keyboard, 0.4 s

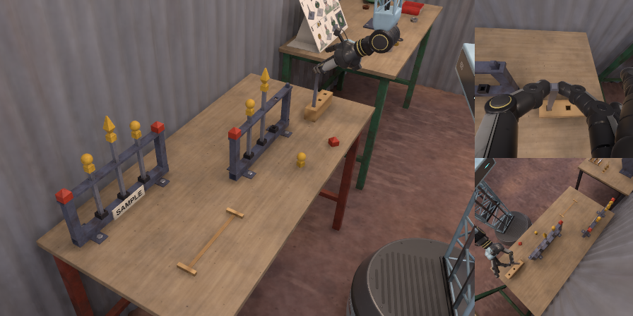R 317 733 1510, -63 62 48, 58 -5 81, 6, tips 0 -16 176, 30 104 172, 0 13 178, -30 104 172. Base. Camera 964, 0 61 79, 100 0 0

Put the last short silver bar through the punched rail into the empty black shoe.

> r39 x6 index 0 -6 2 middle 0 -1 -1 ring 0 -6 3
